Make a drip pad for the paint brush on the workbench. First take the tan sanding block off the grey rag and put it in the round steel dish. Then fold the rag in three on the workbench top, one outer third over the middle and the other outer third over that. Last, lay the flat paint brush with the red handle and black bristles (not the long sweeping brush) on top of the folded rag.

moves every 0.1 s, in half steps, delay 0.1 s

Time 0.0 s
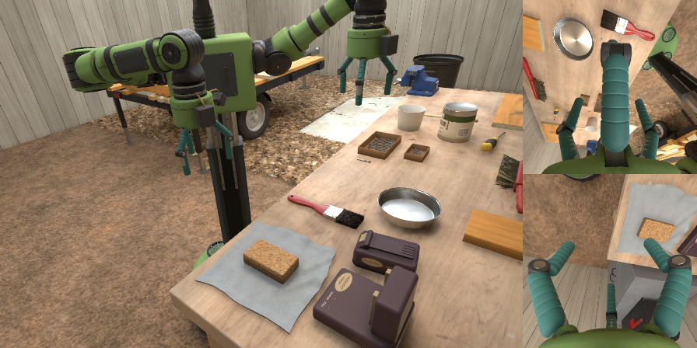C530 R466580402500600500599500510102e405534434 L557559429500600500401500490102e571506498

hold
R492500507
R477500519
R461500532
R448500541
R448500541
R452500536
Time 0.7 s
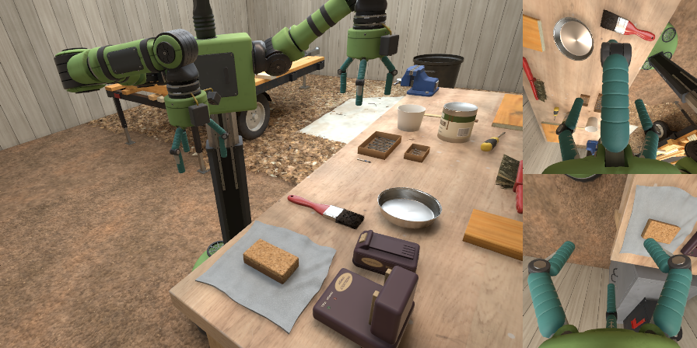C530 R462580406500600500599500511102e398534434 L557559429500600500401500490102e571506498

R467500526
R481500515
hold
hold
hold
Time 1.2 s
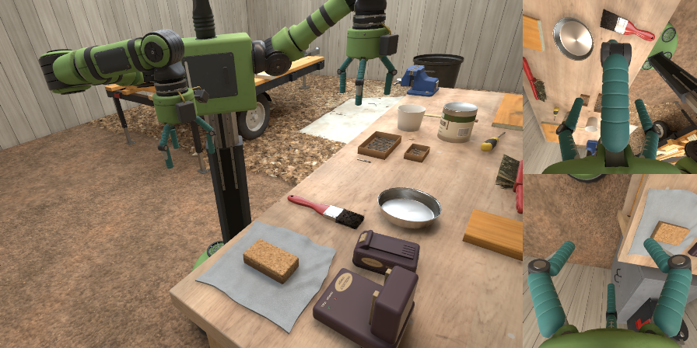C530 R455580411500600500599500510102e390534435 L557559429500600500401500490102e571506498

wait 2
L504498500499498502500
L511496501497496501500
L519492503494492504500
L528488507491488504500
L536484509488486505500
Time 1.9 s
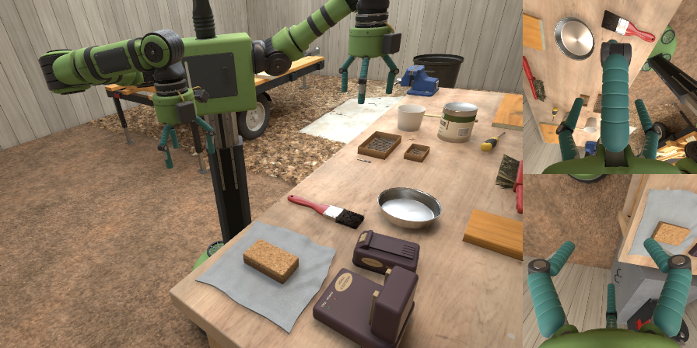C530 R455580411500600500599500510102e390534435 L559559429499600498401499487102e572507498

L544480511486482506500
L550480512484480510500e522518545
L555480515482476513500
L559480517481474515500
L562482519478472516500
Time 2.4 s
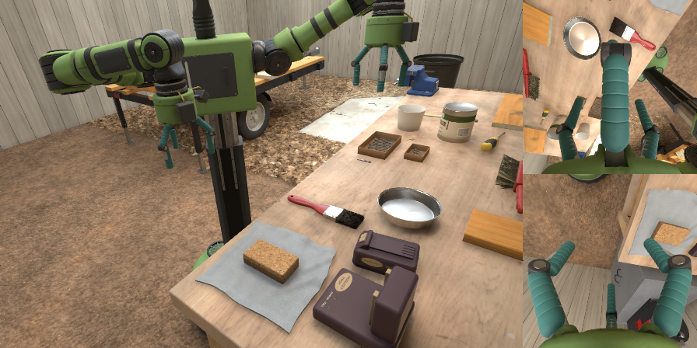C530 R455580411500600500599500510102e390534435 L568555431494599487404491475102e576510506

L564488520477470519500e532550557
L564494520475470523500e533562558
L562500516476470526500e531570554
L556506513474472529500e531578545
L549512505475474532500
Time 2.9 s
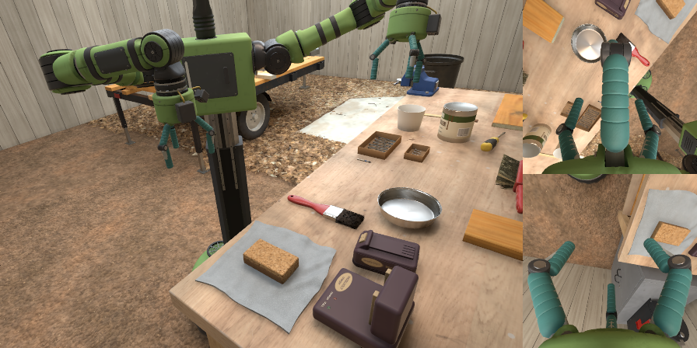C530 R455580411500600500599500510102e390534435 L580553435484594469413472460102e582521518

L538518497475476536500
L526522484475478536500e520602508
L512526472475482539500
L497526458474486541500e510604480
L478522442476492542500e504606462
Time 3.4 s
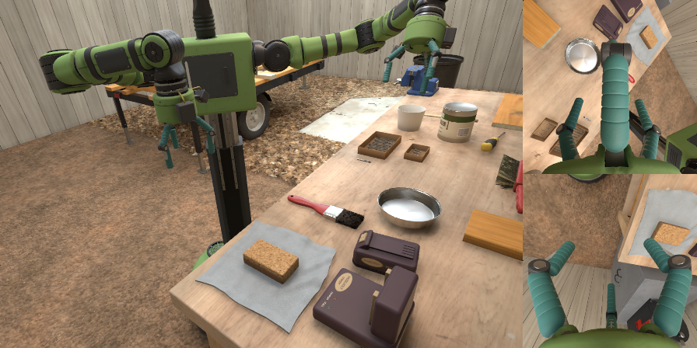C530 R455580411500600500599500510102e390534435 L587556433468581450430444455102e587540522

L461516428476496542500e497604440
L439504412477502540500e489596420
L417490399478508538500e481586402
L397476391479514536500
L373462388483520534500
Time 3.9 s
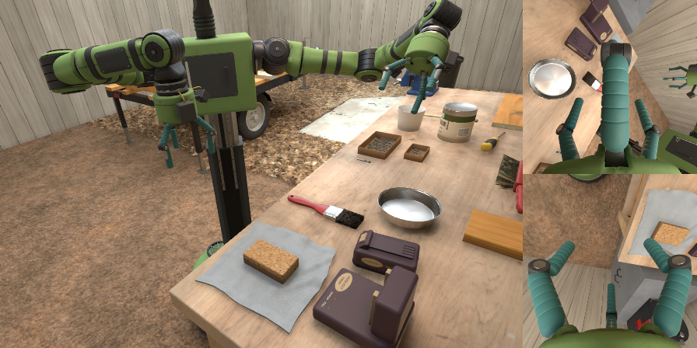C530 R455580411500600500599500510102e390534435 L578558418449560439450421464102e587559511

L349460386488526528500
L327478386495534518500e441516357
L316518394506540505500e434502362
L318558408515544492500e430490374
L329586425519544481500e429484389
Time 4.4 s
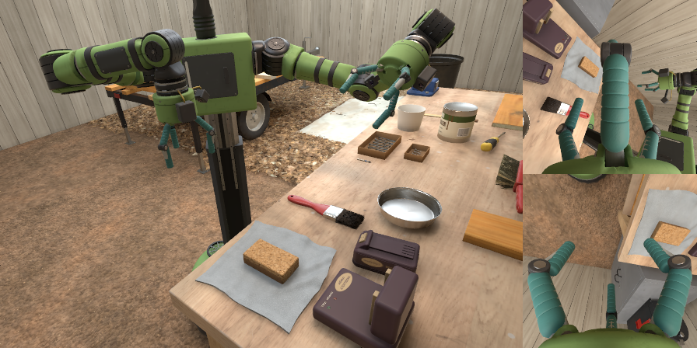C530 R455580411500600500599500510102e391534435 L547555397429549450456413477102e577566485

L342598444521544473500e428476400
L353598458519542467500e427472411
L366594472517542464500e425468419
L379588481514540460500e427462428
L395578486511538456500e424458434
